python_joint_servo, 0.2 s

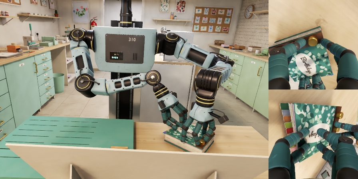R joints 44 -10 -75 88 20 -71 33, 390 248 59, 39 51 -76, 46 61 64, 14, tips 19 -15 131, 19 15 131, -19 15 131, -19 -15 131. L joints 58 57 -62 98 -106 92 -24, 482 294 59, 0 0 -100, 50 -87 1, 28, tips 19 22 131, 19 -22 131, -19 -56 131, -19 56 131. Torso joints 684. Base. Camera 1062 40 441, -94 2 -33, 0 100 4
right.servo_j([0.761, -0.177, -1.317, 1.535, 0.352, -1.246, 0.569])
right.gripper.move(0.014)
right.move_thumb(0.019, -0.015, 0.131)
right.move_index(0.019, 0.015, 0.131)
right.move_middle(-0.019, 0.015, 0.131)
right.move_ring(-0.019, -0.015, 0.131)
left.servo_j([1.011, 1.000, -1.082, 1.713, -1.856, 1.611, -0.412])
left.gripper.move(0.028)
left.move_thumb(0.019, 0.022, 0.131)
left.move_index(0.019, -0.022, 0.131)
left.move_middle(-0.019, -0.056, 0.131)
left.move_ring(-0.019, 0.056, 0.131)
torso.move(0.684)
base.move(0.000, 0.000, 0.000)

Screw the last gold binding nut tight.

right.servo_j([0.753, -0.179, -1.326, 1.508, 0.345, -1.228, 0.571])
right.gripper.move(0.026)
right.move_thumb(0.019, -0.027, 0.134)
right.move_middle(-0.019, 0.014, 0.131)
right.move_ring(-0.019, -0.037, 0.135)
left.servo_j([1.012, 0.997, -1.082, 1.706, -1.855, 1.611, -0.417])
left.move_index(0.019, -0.023, 0.131)
torso.move(0.683)
